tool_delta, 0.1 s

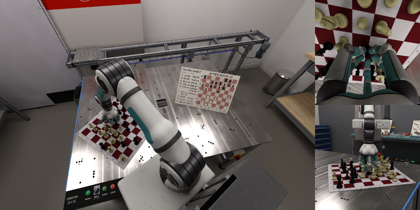R -318 859 535, 0 100 0, -22 0 98, 22, tips 0 -19 146, 18 -6 146, 11 15 146, -11 15 146, -17 -6 146. Base. Camera 902, 0 78 62, 100 0 0

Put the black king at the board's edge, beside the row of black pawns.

R500500500500500500503t500498501i502499501m501501500r499502501l498500501 B500500500
